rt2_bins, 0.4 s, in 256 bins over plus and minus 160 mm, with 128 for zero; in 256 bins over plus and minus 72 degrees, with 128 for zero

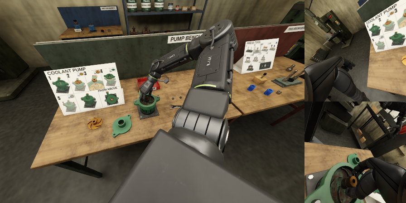R 388 -424 131, 12 -2 -99, 15 99 0, 36, tips 13 13 104, 20 61 105, 6 62 106, -8 34 50, -18 33 45. L 559 102 305, 0 0 -100, -100 0 0, 81, tips 13 10 103, 18 -89 104, 3 -90 105, -11 -90 102, -24 -88 86. Base. Head -56 48. Camera 98 -67 598, 38 -56 -74, -83 -56 0

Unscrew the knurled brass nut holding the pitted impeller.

0 129 126 128 131 136 48 134 128 131 128 128 128 128 128 128 128 128 127 130 128 128 128 128 128 128 128 128 128 0 128 128 128 128 128 128 128 128 128 128 128 128 128 128 128 128 128 128 128 128
